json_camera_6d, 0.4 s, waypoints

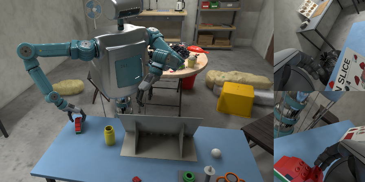R -382 187 1227, 3 85 53, 99 -8 8, 46, tips 15 15 125, 24 77 125, 6 77 125. L 42 47 927, 3 86 51, 66 -41 64, 48, tips 15 -15 124, 24 -78 126, 6 -78 125. Base. Camera 859, -3 -86 -52
{"right": {"position": [-0.382, 0.187, 1.227], "rotation": [-0.107, -0.520, 0.847, 0.994, -0.082, 0.076], "gripper": 0.046, "thumb": [0.015, 0.015, 0.125], "index": [0.024, 0.077, 0.125], "middle": [0.006, 0.077, 0.125]}, "left": {"position": [0.042, 0.047, 0.927], "rotation": [-0.754, -0.317, 0.575, 0.656, -0.407, 0.636], "gripper": 0.048, "thumb": [0.015, -0.015, 0.124], "index": [0.024, -0.078, 0.126], "middle": [0.006, -0.078, 0.125]}, "base": [0.000, 0.000, 0.000]}

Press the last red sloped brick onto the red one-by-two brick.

{"right": {"position": [-0.382, 0.172, 1.217], "rotation": [-0.107, -0.520, 0.847, 0.994, -0.082, 0.075], "gripper": 0.048, "thumb": [0.015, 0.015, 0.125], "index": [0.024, 0.077, 0.125], "middle": [0.006, 0.078, 0.125]}, "left": {"position": [0.042, 0.048, 0.927], "rotation": [-0.754, -0.317, 0.575, 0.656, -0.407, 0.636], "gripper": 0.048, "thumb": [0.015, -0.015, 0.124], "index": [0.024, -0.078, 0.126], "middle": [0.006, -0.077, 0.125]}, "base": [0.000, 0.000, 0.000]}
